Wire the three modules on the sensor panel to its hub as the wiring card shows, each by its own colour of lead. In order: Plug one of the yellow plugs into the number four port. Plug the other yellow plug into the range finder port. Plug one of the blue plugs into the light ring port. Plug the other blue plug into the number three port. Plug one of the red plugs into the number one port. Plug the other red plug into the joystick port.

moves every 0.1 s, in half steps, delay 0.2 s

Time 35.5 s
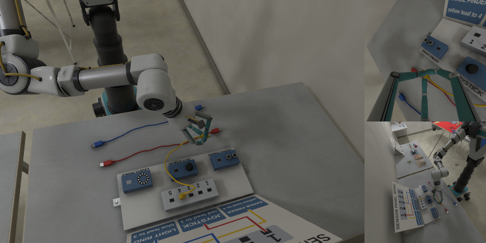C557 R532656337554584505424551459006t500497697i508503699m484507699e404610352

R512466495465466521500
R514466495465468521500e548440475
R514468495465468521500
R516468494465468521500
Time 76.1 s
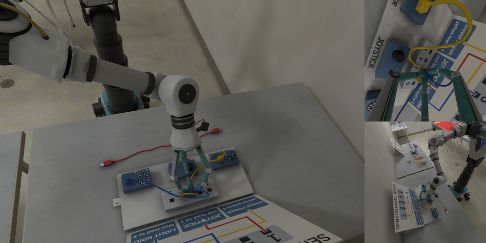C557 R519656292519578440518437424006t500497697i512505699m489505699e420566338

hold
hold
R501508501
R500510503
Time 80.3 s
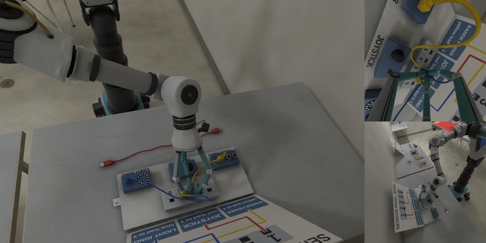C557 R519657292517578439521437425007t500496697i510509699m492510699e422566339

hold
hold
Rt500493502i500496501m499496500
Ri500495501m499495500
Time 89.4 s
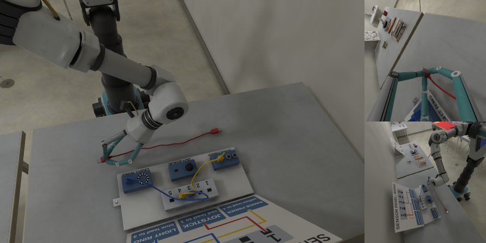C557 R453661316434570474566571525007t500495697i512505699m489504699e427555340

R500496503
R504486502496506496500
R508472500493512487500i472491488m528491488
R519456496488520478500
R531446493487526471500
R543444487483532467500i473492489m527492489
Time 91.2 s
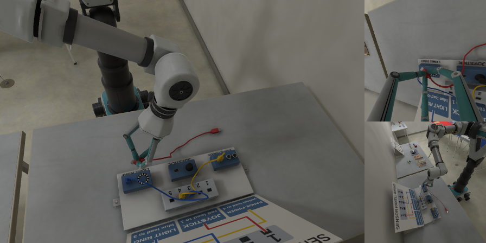C557 R483645309472593477591518463007t500496697i512506699m489505699e418542337

R568488486484534463500t500506499e503504500
R570490487482534463500e507504502
R570494487482534463500e507506502
R568496488482534463500t500506498i471493488
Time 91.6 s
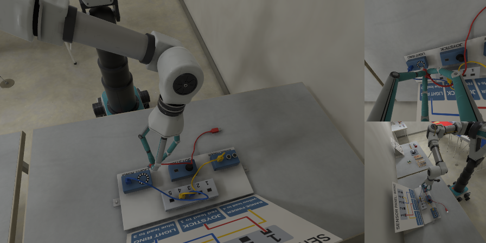C557 R494643306486595472584496445007t500496698i512506699m489505699e418542337

R568498488482534463500m529493488
R570500487482534463500t500505498m529493487
R570504487482532463500
R570506487482532463500m530493487
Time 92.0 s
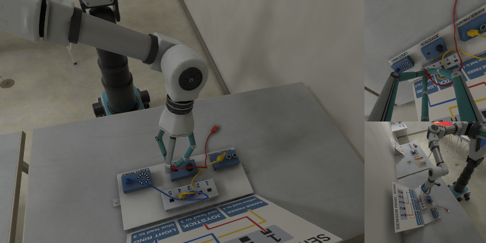C557 R506642303499593464569475432007t500496698i512506699m489505699e420544338

R568510488482532463500
R570514490482534463500i471493487
R570520490482534463500e536546516
R571532489482532465500
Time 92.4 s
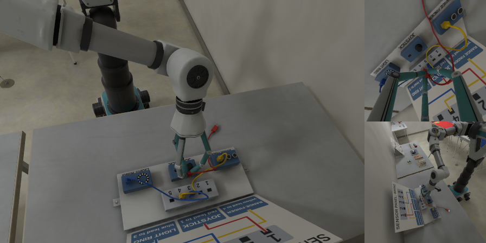C557 R518643300510589455549456425007t500496698i512506699m489506699e424550339

R573540487484526468500t500504499
R561544490488518478500
R547542492
R527528497i470493487
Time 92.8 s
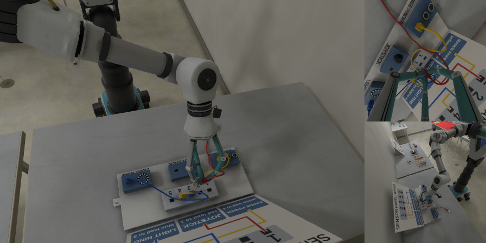C557 R529648297517582445527443423007t500496698i512506699m489506699e431559343

hold
R504504502
hold
hold
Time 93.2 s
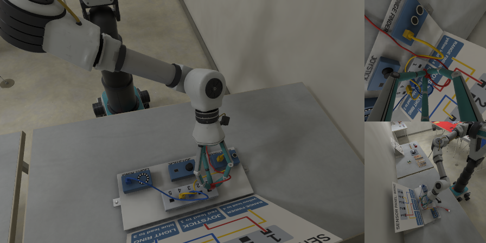C557 R534653296518580443523440423007t500495698i512506699m489506699e434563345

hold
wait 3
R501504501501502504500
R501508504501504507500
R501512504501504507500
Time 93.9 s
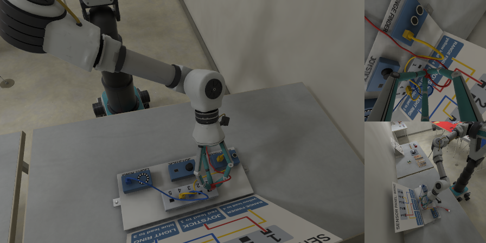C557 R534653296518580443523440423007t500495698i512506699m489506699e435563345

R503514506
R500512503
R500512503
R500510503
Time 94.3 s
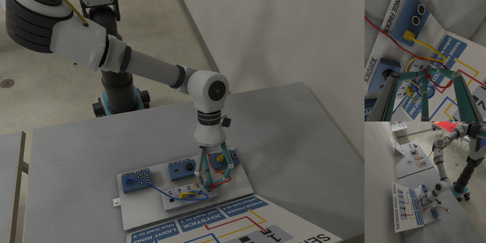C557 R534655296515581443523441422007t500495698i512506699m489506699e437565347

R500510503
R500510503
R500512503
hold
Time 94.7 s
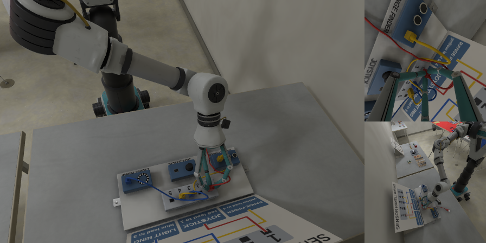C557 R534657296514581443523441423007t500496698i512506699m489506699e437566347

hold
hold
R500512506e507502505
R500516506
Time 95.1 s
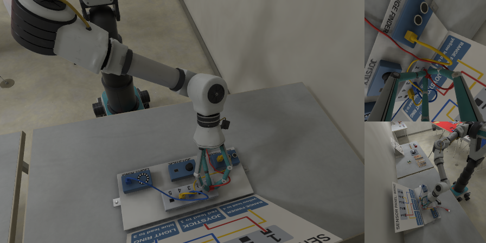C557 R534657296515581443523441423007t500497697i512507699m489506699e437566347

R500520506
R498524507
R497528506
R497528506
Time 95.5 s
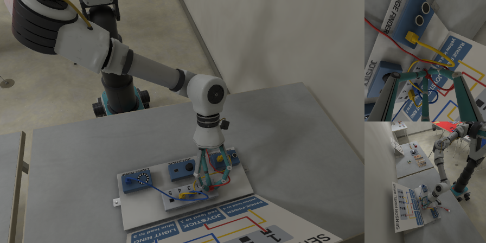C557 R534659296515580442523441423007t500498697i512508699m489508699e438566347

R498526504t500511495i476484490m525484489
R500520503
hold
Rm525487489
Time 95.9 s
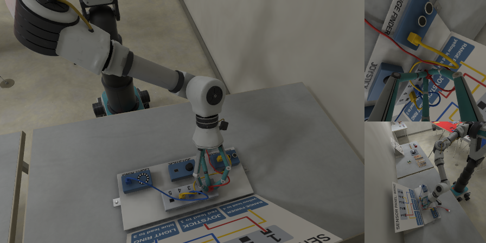C557 R533661297515581443523441423006t500503694i512506698m489505699e438568348

Rt500506498
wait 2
R500502500
R500496497
R500490497
R500488497
hold
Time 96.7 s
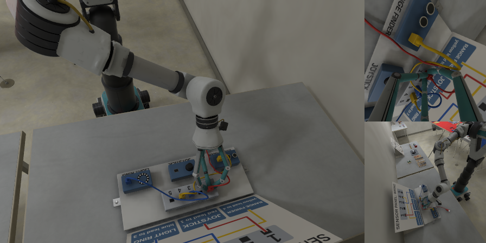C557 R534661297515581443524441423005t500502695i512505699m489504699e438568348

Rt500509496i476490490m525491490
hold
hold
R501496501
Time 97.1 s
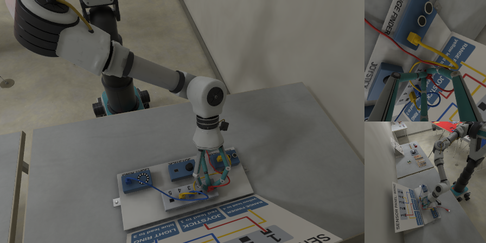C557 R534660296514581443524442422003t500500695i512504699m489502699e438567347

Rt500508497i481493493m518495493
R501498501t500503499i494498498m506498498
Rt500499500i501500500m499500500
Rt500499500i501501500m499501500
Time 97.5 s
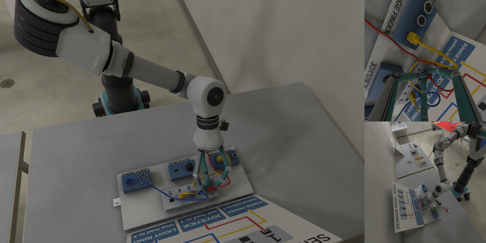C557 R534660296514581443523441422006t500499696i513504699m488502700e438567347

R500498500t500498500i501501500m499501500
Rt500498500i501502500m499502500
Rt500492501i504504500m496504500
Rt500486503i504505500m497505500
Rt500487503i502503500
Rt500493502i499501500m500503500
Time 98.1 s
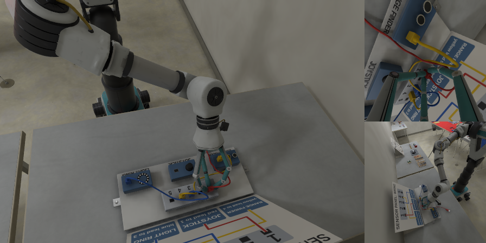C557 R534660296514581443523441422016t500492696i517507699m484505700e438567348

R501496504i498500500
R500488508t500496502
R499478514t500495502
R498464521503502500500
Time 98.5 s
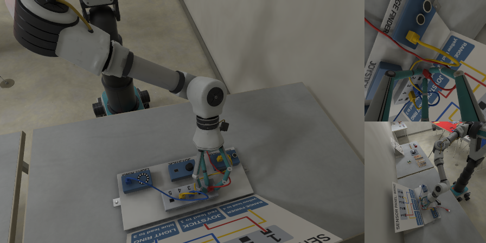C557 R534660296514581443523441422023t500484698i517509699m484509700e438567347

R498452527510504499500t500497500i502502500m498501500e493466490
R496444531521512497500m498502500e493458490
R497442532531518493500
R497448538540522493500m499501500
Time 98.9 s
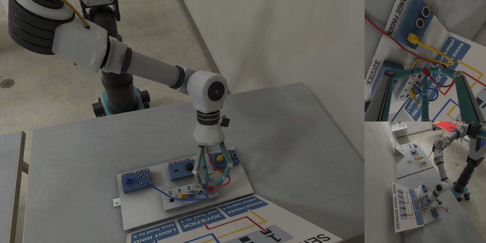C557 R533655299514582445522443421028t500479700i517510699m483510700e436562346

R498452542544524492500
R501460548547524492500
R502464552547524492500
R504472554546524490500
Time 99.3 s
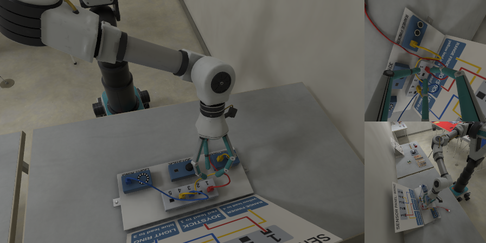C557 R532648305512591461510460409030t500478700i518511699m482511700e434558344

R504480557546524490500
R504488557546524490500
R504494557547526492500
R505500558547526492500
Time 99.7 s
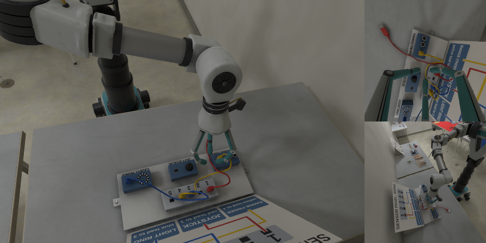C557 R533644315514598483496484401030t500478700i518511699m482511700e433558343

R505506555547526492500e497524500
R505514555546524490500
R505518555546524490500
R506522554546524490500
